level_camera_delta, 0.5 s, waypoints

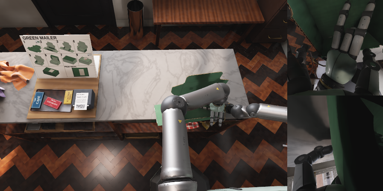R 461 1077 423, -27 79 55, -96 -17 -22, 5, tips 0 -13 128, 23 81 143, 0 9 129, -23 78 145. L 454 1010 352, 30 95 5, 14 -10 99, 126, tips 0 79 143, 23 -102 129, 0 -74 147, -23 -102 129. Base. Camera 1940, 1 92 40, 100 -1 0

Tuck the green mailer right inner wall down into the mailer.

R500505499501501499495t500506497i500497501m500489493r500499500 L490509499495500501494t500489505i500500499m500500500r500500500 B500500500
